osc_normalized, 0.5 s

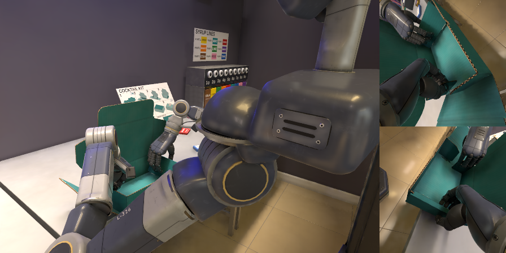R 550 -17 924, 5 -11 -99, -4 99 -11, 29, tips 15 27 123, 21 70 125, 4 71 125, -13 70 122, -28 69 109. L 534 205 931, 35 24 -91, -28 95 14, 0, tips 15 -38 124, 21 -51 126, 5 -50 125, -12 -47 120, -28 -49 110. Base. Camera -110 499 1368, 68 -66 -31, -69 -72 4

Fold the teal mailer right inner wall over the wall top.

[-0.001, 0.013, 0.007, 0.008, -0.003, 0.003, 0.77, 0.001, 0.026, -0.003, 0.000, -0.014, -0.003, 0.000, -0.016, -0.005, 0.000, 0.000, 0.000, -0.001, -0.021, 0.000, 0.000, 0.000, 0.000, 0.000, 0.000, 0.000, 1.00, 0.000, 0.000, 0.000, 0.000, 0.000, 0.000, 0.000, 0.000, 0.000, 0.000, 0.000, 0.000, 0.000, 0.000, 0.000, 0.000, 0.000, 0.000]
